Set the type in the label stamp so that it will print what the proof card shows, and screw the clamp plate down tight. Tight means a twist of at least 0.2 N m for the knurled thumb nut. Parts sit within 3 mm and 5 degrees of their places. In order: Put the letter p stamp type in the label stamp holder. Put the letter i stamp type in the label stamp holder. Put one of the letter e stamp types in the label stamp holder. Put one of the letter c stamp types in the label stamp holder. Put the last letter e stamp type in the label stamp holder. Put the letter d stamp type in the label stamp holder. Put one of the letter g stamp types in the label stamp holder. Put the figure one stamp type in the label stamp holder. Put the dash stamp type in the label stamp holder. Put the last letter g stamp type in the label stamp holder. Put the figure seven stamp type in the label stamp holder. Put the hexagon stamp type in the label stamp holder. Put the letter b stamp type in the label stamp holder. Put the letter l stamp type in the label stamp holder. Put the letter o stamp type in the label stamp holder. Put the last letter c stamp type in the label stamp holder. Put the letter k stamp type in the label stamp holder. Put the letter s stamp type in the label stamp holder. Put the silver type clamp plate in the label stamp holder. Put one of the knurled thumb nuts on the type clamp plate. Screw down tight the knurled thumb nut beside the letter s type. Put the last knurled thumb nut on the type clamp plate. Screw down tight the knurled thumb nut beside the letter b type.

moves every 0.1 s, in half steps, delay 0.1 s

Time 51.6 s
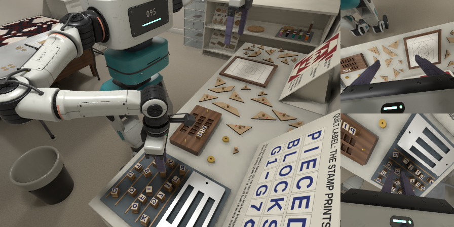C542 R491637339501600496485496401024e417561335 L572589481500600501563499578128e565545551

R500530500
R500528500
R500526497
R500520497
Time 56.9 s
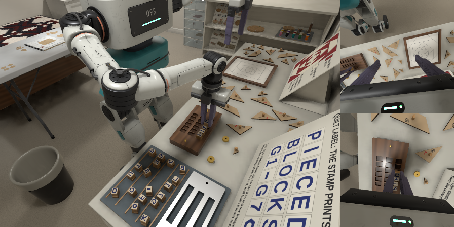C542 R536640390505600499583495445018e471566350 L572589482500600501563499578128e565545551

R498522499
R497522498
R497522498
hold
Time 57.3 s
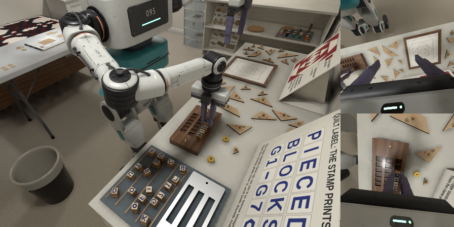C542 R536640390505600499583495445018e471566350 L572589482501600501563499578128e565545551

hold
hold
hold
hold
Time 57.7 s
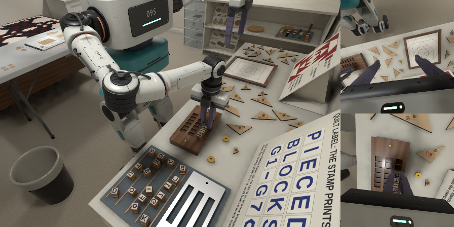C542 R535643390505600500583496445018e470568350 L572589482500600501563499578128e565545551

R500500500
hold
hold
R502500501
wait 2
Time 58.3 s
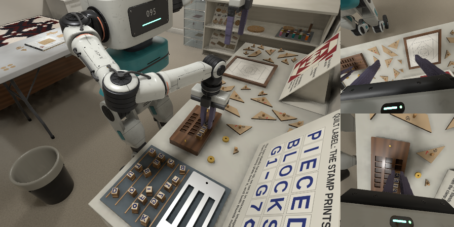C542 R536643390505600499583496445018e470567350 L572589482500600501563499578128e565545551

hold
R503500502
R502500504
R502498504500500500500
hold
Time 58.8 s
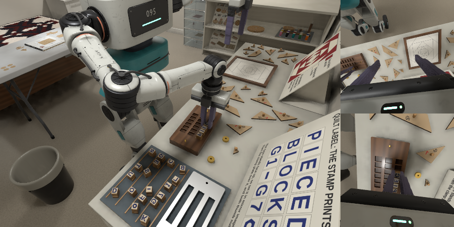C542 R536643390504600499583496445018e471567351 L572589481500600501563499578128e565545551

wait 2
R500500503
hold
R500502500
R500504500
hold
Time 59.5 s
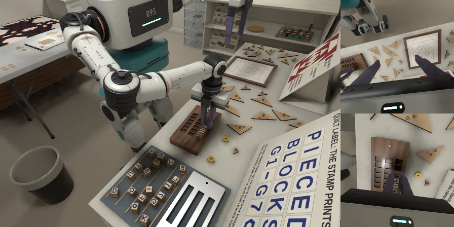C542 R536643390504600499583496445018e471568351 L572589482500600501563499578128e565545551

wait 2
R499502502500500500515
R499502502500500500506
R500500500
hold
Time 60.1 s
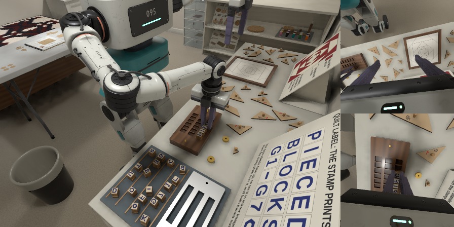C542 R536644390505600499583496445018e471568351 L572589482500600501563499578128e565545551

hold
hold
hold
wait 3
R500492500
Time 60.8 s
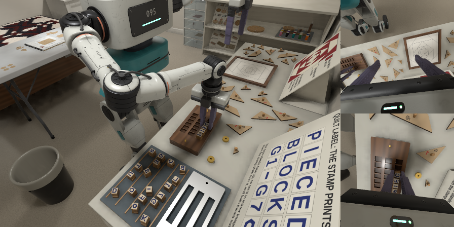C542 R536644390505600499583496445024e471568351 L572589482500600501563499578128e565545551

R500482500
R500472500
R500468500e502476497
R498472499500508500500
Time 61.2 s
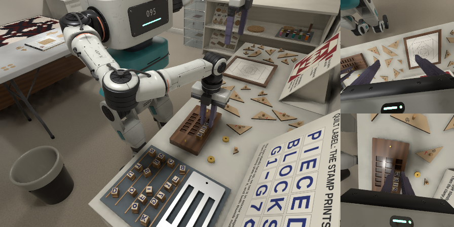C542 R536640390505600499583496445024e471566350 L572589482500600501563499578128e565545551

R497480498500516500500
R495488497500526500500
R495496494500534500500
R491500491502538501500
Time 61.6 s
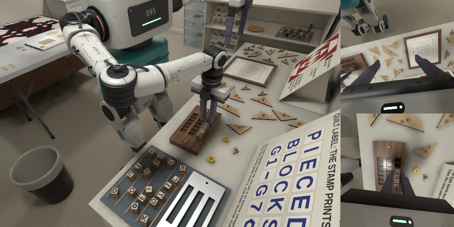C542 R535635389505600499576495435024e470563349 L572589482500600501563499578128e565544551

R487500491502538501500
R485500490500536500500
R486500488500536500500
R485498487500536500500
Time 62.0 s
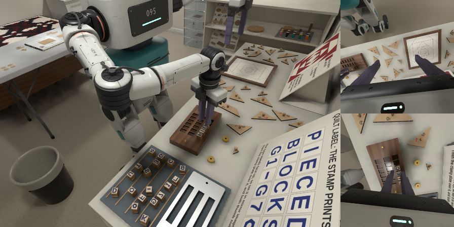C542 R532635387504600498554496416024e467564347 L572589482500600501563499578128e565544551

R481498485499536502500
R481500482499538502500
R481500482500538500500
R478500482500536500500
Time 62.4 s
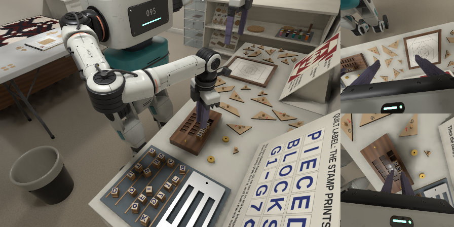C542 R528635383503600496528496404024e463564345 L572589482500600501563499578128e565544551

R477500481500536500500
R477500481500536500500
R476500478500536500500
R474500477500538500500
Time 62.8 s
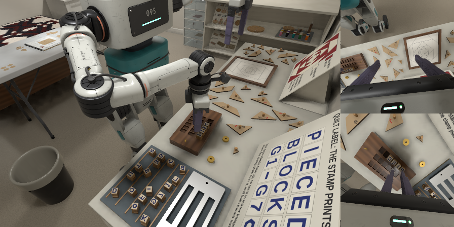C542 R522635379502600496500496400024e457565342 L572589482500600501563499578128e565544551

R474500477500538500500
R474502477499536502500
R472502478500536503500
R473500476500536500500
